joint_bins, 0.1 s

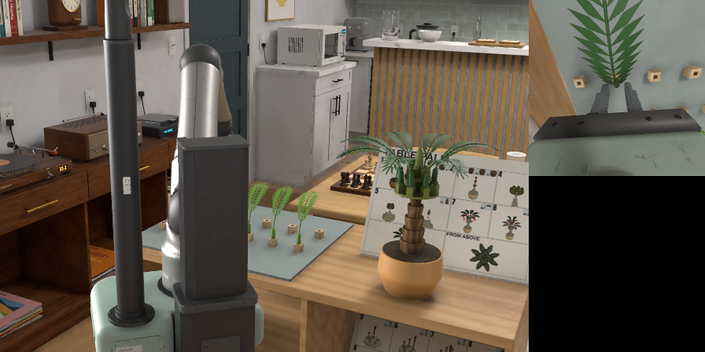R joints 14 39 -6 89 5 53 23, 581 -182 83, -1 1 -100, -71 -70 0, 26. Torso joints 516. Base. Camera -1233 258 686, 91 -29 -28, -30 -95 2

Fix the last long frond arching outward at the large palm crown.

128 128 128 128 128 128 128 60 128 128 128 128
